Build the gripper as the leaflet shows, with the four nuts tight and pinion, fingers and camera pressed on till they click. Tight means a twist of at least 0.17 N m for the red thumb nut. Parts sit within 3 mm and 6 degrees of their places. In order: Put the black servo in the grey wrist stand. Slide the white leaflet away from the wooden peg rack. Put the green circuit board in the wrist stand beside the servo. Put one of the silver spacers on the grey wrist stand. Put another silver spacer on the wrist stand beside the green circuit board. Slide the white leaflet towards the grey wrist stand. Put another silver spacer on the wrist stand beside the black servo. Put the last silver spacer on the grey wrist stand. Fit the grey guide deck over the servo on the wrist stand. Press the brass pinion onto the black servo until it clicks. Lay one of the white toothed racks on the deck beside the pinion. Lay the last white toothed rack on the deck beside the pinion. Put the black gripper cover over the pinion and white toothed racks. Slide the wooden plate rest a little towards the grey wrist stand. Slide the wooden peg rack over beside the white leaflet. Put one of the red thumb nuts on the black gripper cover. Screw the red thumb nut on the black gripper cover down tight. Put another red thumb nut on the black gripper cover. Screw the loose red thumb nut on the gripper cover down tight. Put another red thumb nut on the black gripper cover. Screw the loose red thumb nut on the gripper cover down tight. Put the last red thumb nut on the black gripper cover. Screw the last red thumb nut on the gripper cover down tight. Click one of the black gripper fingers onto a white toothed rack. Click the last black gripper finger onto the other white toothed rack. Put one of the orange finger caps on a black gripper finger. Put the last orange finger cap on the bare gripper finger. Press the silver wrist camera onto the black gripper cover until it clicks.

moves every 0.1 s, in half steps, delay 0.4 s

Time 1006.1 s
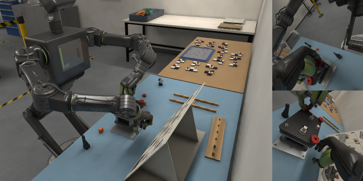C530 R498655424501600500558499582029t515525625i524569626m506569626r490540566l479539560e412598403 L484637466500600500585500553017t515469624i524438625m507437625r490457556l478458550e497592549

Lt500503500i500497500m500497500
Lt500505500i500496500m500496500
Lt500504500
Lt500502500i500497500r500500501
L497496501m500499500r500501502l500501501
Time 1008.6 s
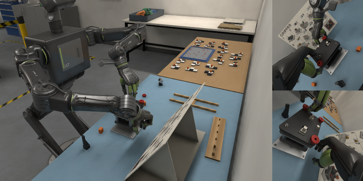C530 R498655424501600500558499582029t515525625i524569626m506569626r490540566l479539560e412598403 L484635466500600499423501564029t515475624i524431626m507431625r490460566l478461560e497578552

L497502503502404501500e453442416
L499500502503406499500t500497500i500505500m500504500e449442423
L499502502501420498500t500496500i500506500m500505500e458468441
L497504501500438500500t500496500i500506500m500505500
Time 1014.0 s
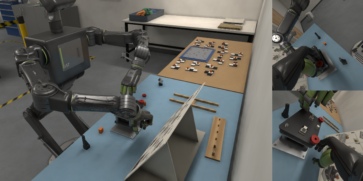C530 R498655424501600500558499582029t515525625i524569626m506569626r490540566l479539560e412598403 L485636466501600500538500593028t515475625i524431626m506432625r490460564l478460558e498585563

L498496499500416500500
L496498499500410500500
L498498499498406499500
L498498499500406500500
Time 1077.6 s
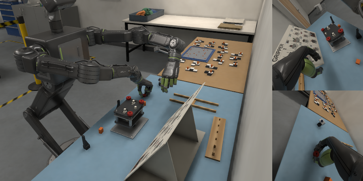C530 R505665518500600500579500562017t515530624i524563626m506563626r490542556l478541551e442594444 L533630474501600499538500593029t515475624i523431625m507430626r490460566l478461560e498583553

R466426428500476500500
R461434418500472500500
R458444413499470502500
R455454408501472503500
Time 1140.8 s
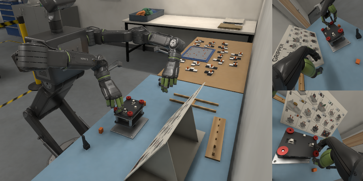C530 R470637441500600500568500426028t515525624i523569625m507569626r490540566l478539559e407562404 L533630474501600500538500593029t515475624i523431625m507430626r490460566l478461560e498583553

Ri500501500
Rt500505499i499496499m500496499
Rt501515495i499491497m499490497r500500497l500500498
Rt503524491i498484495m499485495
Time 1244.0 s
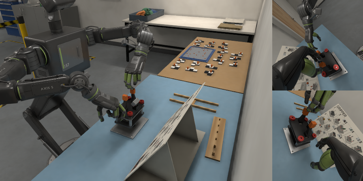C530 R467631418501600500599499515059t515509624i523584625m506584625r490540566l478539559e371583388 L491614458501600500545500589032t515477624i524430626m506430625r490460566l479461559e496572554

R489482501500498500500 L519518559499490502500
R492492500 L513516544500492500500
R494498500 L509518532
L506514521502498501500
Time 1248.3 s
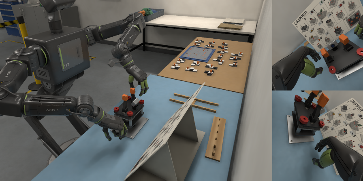C530 R471655411501600500595499533030t515524624i524569625m506569625r490540566l479539559e376592388 L496632468500600500413500549028t515475624i524432626m506432625r490460566l479461560e494563552

L486504479
L486504479498502499500
L487502481498502499500
L490502486500502500500
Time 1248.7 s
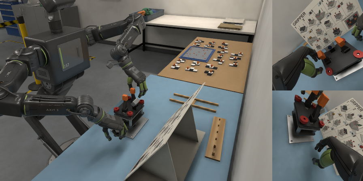C530 R471655411501600500595499533030t515524624i524569625m506569625r490540566l479539559e376592388 L494633464500600500413500549028t515475624i524432626m506432625r490460566l479461560e493564547

L495500494
L498498499
hold
Lt500495500i500506500m500505500
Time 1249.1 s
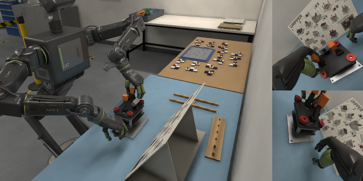C530 R471655411501600500595499533030t515524624i524569625m506569625r490540566l479539559e376592388 L491634459500600500414500550028t515475624i524432626m506432625r490460566l479461560e492565543

hold
Li500507500m500506500
Lt500496500i500507500m500506500
Lt500496500i500507500m500505500
Li500502499m500506499
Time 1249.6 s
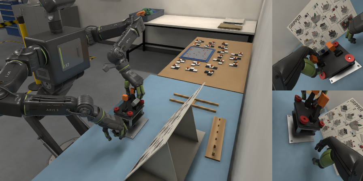C530 R471655411501600500595499533030t515524624i524569625m506569625r490540566l479539559e376592388 L491634459500600500414500550023t515473624i524434626m506434626r490460566l479461560e492565542

Lt500501500m500506500
Lt500498500i499504499m500501500
Lt501493498i499507499m500503498r500500499l500500499
Lt501487496i499508498m500504497r500500497l500500497
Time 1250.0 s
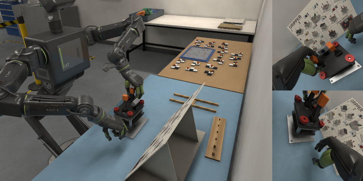C530 R471655411501600500595499533030t515524624i524569625m506569625r490540566l479539559e376592388 L491634459500600500414500550013t515469625i524441627m506441626r490460566l479461560e492565542

Lt501485496i499508498m500506497
Lt501487496i498508497r500500497
Lt501487496i498509497r500500497l501499498
L497500501m499507497l501499498
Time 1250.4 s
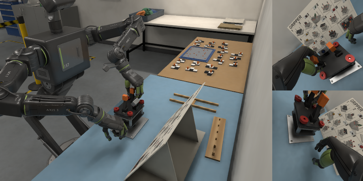C530 R471655411501600500595499533030t515524624i524569625m506569625r490540566l479539559e376592388 L491634459501600500414500550011t515468625i524443626m506442625r490460566l479461559e492565542

L496500501r500500497l501499498
L496500501r500500497l500500498
L496500501
L496500501r500499497l500500498e497496495
hold
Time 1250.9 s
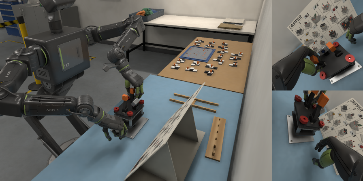C530 R471655411501600500595499533030t515524624i524569625m506569625r490540566l479539559e376592388 L491634459501600500414501550010t515468624i524443626m506442625r490460561l479460555e492565542

hold
Lr499499499l500499499
hold
hold
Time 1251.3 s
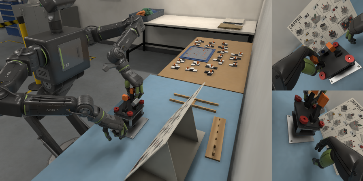C530 R471655411501600500595499533030t515524624i524569625m506569625r490540566l479539559e376592388 L491634459501600500414501550010t515468624i524443626m506442625r490460558l479460553e492564542

Lr500498499l500499499
L496500501
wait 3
Lt501493499i499504499m500503499
Lt500501500i500501500m500501500
Lt500502500i500498500m500498500
Lt500504500i500496500m500495500
Lt500509500i501487500m500489500r500501502l500501501
Lt500506500i500487499m500491500r500503503l501502505
Lt500503500i500488499r500501505l500502503
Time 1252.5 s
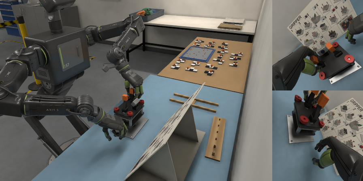C530 R471655411501600500595499533030t515524624i524569625m506569625r490540566l479539559e376592388 L491634458501600500414501550012t515469625i524442626m506442626r490457556l478458551e492564542

Li499498500r500501503l501502505
Li500501500r500499505l501501504
Li500503500r500501505l501501504
L502496507i500502500r500501505l500500502
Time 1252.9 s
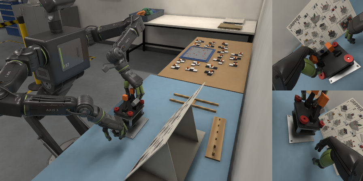C530 R471655411501600500595499533030t515524624i524569625m506569625r490540566l479539559e376592388 L491634458500600500414500550030t515476625i524430625m506432626r490459559l478460554e492564541

L508494515l500500502
L511492524i500501500
L513492531
L517492533
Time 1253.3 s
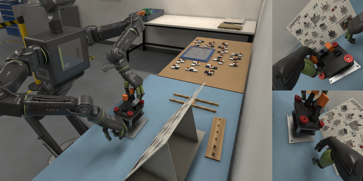C530 R471655411501600500595499533030t515524624i524569625m506569625r490540566l479539559e376592388 L491634459500600500414500550029t515475625i524431625m506431625r490460565l479461559e492564542

L517492533
L516492530
L512492527
L509494519e500492519
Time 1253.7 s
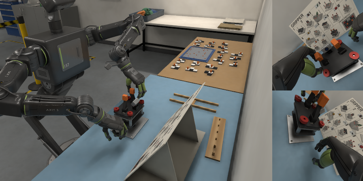C530 R471655411501600500595499533030t515524624i524569625m506569625r490540566l479539559e376592388 L494633464500600500414500550028t515475625i524432625m506431625r490460566l479461560e493564548

hold
L499498504
hold
hold
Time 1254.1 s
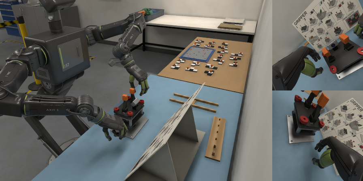C530 R471655411501600500595499533030t515524624i524569625m506569625r490540566l479539559e376592388 L497631470500600500414500550028t515475625i524432625m506431625r490460566l479461560e494563554

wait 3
L501484509t500511500i500488500m500489500
L505468516t500515500i500484500m500484500
L513452525
L517440533
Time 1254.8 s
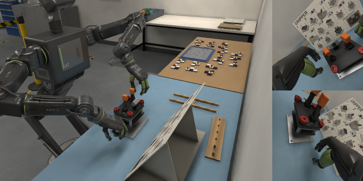C530 R471655411501600500595499533030t515524624i524569625m506569625r490540566l479539559e376592388 L497631470500600500414500550028t515475625i524432625m506431625r490460566l479461560e494563554

L521432540
L522432545e489472555
L521444546
L522462545
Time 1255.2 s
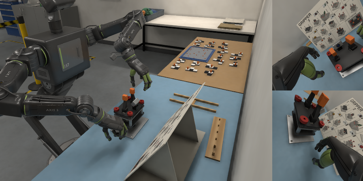C530 R471655411501600500595499533030t515524624i524569625m506569625r490540566l479539559e376592388 L499622474500600500414500550058t515489625i524416625m506416626r490460566l479461560e493559561

L520478538
L515490532
L511498524
L507502517
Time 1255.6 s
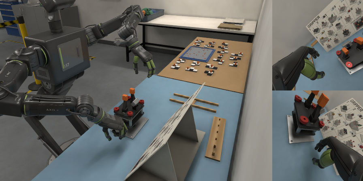C530 R471655411501600500595499533030t515524624i524569625m506569625r490540566l479539559e376592388 L504610484500600500414501550059t515490625i524416625m506415626r490460566l479461560e491555573

L503504509
L502502507
hold
hold
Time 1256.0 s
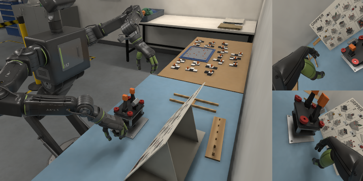C530 R471655411501600500595499533030t515524624i524569625m506569625r490540566l479539559e376592388 L507610489500600500414500550059t515490625i524416625m506415626r490460566l479461560e491556578

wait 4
R494482500t500488500i500512500m500513500
R488462498t500485500i500515500m500515500
R478442495
R471428493m500506500
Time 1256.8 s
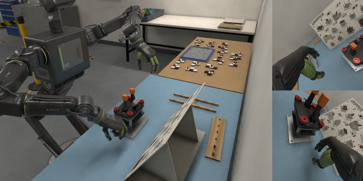C530 R471655411501600500595499533030t515524624i524569625m506569625r490540566l479539559e376592388 L507610490500600500414500550059t515490625i524416625m506415626r490460566l479461560e491557579

R469426490
R468434490
R467450492
R469466492
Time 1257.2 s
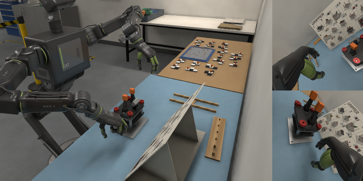C530 R468646410501600500595499533058t515510624i524583625m506583625r490540566l479539559e370589388 L507610490500600500414500550059t515490625i524416625m506415626r490460566l479461560e491557579

R475482492
R481494494
R488500498
R492502500
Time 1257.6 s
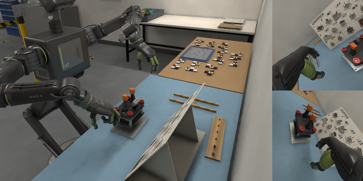C530 R461633408501600500595499533060t515509624i524584625m506584625r490540566l479539559e363586388 L507610490500600500414500550059t515490625i524416625m506415626r490460566l479461560e491557579

hold
hold
hold
hold
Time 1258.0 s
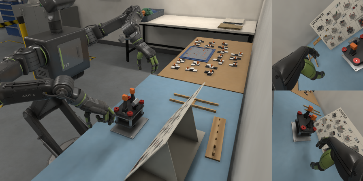C530 R457632407501600500595499533060t515509624i524584625m506584625r490540566l479539559e360586388 L507610490500600500414500550059t515490625i524416625m506415626r490460566l479461560e491557579

hold
hold
hold
hold
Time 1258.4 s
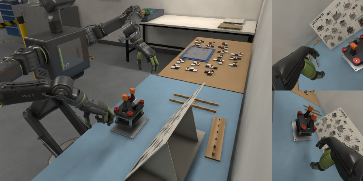C530 R457633406501600500595499533060t515509624i524584625m506584625r490540566l479539559e360586388 L507610490500600500414500550059t515490625i524416625m506415626r490460566l479461560e491557579

hold
hold
hold
hold
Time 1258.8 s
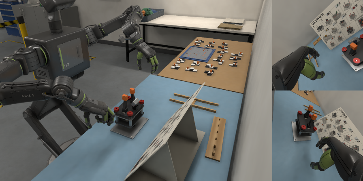C530 R457633406501600500595499533060t515509624i524584625m506584625r490540566l479539559e360586388 L507610490500600500414500550059t515490625i524416625m506415626r490460566l479461560e491557579

done
